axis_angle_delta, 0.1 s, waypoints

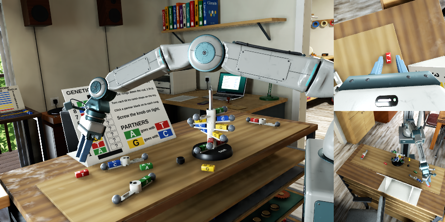R 816 149 74, 25 34 -91, 82 -57 1, 36. Camera 182 803 401, 43 -88 -22, -90 -43 -6

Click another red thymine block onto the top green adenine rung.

position: -0.4 0.1 -4.0; rotation: -0.11 0.22 0.97 0.7
